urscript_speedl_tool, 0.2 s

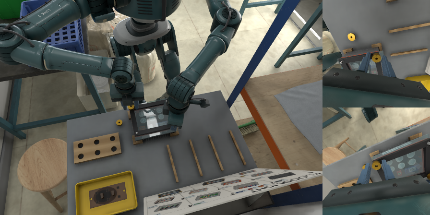R -100 659 387, 1 100 0, 100 -1 7, 33. L 65 659 318, 0 100 0, -17 0 -99, 33. Base. Camera 738, 2 86 50, 100 -3 0

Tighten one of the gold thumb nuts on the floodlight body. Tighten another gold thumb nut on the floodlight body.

speedl(in_tool([0.000, 0.000, 0.000, 0.00, 0.04, -2.25]), a=5) # right
rq_move(178) # right
speedl(in_tool([-0.003, 0.000, 0.000, -0.01, 0.01, -2.06]), a=5) # left
rq_move(180) # left
set_base([0.000, 0.000, 0.00])
